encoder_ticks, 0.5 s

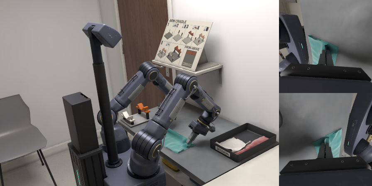R joints -19 54 -17 85 15 79 98, 406 -74 24, -58 24 -78, -80 0 60, 2. L joints -30 58 -48 90 29 85 74, 394 149 24, -58 -24 -78, 80 0 -60, 2. Torso joints 430. Base. Camera -540 -1269 913, 46 82 -35, 85 -52 -11
1827,2664,1850,3016,2213,2948,3160,2,1710,2712,1506,3069,2377,3011,2891,2,430,0,0,2048

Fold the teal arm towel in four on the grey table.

1826,2664,1850,3014,2213,2951,3161,14,1708,2713,1505,3064,2374,3018,2898,14,430,0,0,2048
